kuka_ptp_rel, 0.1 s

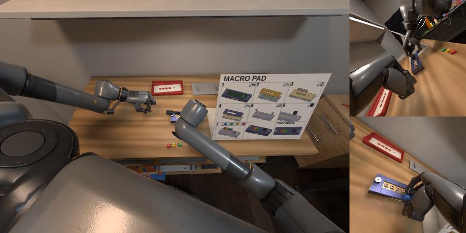R joints 31 12 -63 104 -1 -90 68, 479 88 48, 0 -1 -100, 100 9 0, 5, tips 17 30 108, 25 58 109, 6 45 64, -13 42 57. L joints 69 97 -122 112 27 36 31, 450 287 58, 19 -36 -91, -43 81 -41, 0, tips 34 -48 86, 23 -37 119, 6 -44 75, -13 -40 67. Torso joints 634. Head 22 56. Camera 116 27 596, 52 21 -83, 37 -93 0

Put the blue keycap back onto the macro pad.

R: PTP_REL {A1 0.79, A2 -0.53, A3 0.39, A4 -1.89, A5 0.51, A6 1.06, A7 -0.23}
R: GRIP(0.0)
